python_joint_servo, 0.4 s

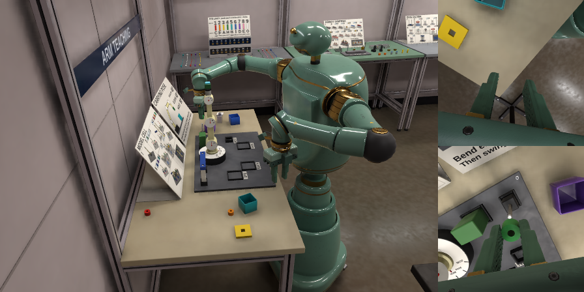R joints 91 69 -90 96 -124 103 23, 463 -415 1003, 1 1 -100, -46 -89 -1, 22. L joints 113 75 -107 135 127 -106 14, 333 305 1049, -1 0 -100, -98 -21 1, 33. Torso joints 367. Base. Camera 753 1172 1727, -20 -84 -50, -97 26 -5
right.servo_j([1.582, 1.205, -1.571, 1.684, -2.168, 1.791, 0.395])
right.gripper.move(0.022)
left.servo_j([1.972, 1.310, -1.862, 2.350, 2.216, -1.842, 0.253])
left.gripper.move(0.033)
torso.move(0.367)
base.move(0.000, 0.000, 0.000)

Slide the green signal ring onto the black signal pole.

right.servo_j([1.548, 1.193, -1.570, 1.669, -2.165, 1.752, 0.413])
right.gripper.move(0.016)
